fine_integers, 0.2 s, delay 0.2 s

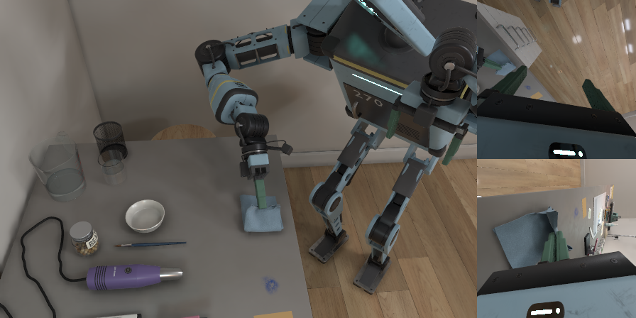R 554 -88 51, 53 62 -58, 38 43 82, 3. L 405 188 319, 0 0 -100, 0 100 0, 110. Camera 1143 350 917, -54 -48 -69, -66 75 0
55362,-8786,5144,8876,23826,12369,302,40463,18803,31922,-12,31414,-14,11000

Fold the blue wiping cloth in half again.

54000,-10152,4944,8685,23953,12434,120,40488,18844,31897,-9,31415,-8,11000
